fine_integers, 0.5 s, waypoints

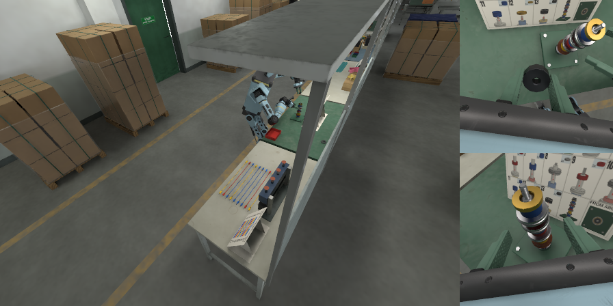R 458 -57 1000, 77 36 -52, 43 -90 0, 82. L 465 137 1083, 34 -32 -88, -60 -80 6, 38. Base. Camera 442 -2267 2272, -28 67 -69, 94 32 -7
45840,-5728,99997,-25082,-5647,-14030,8200,46502,13730,108286,27254,-8858,6414,3836,0,0,0

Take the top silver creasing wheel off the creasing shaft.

46045,-5267,100137,-25446,-5430,-13805,7900,46080,15543,108458,25773,-12088,6628,3254,3,-7,-1
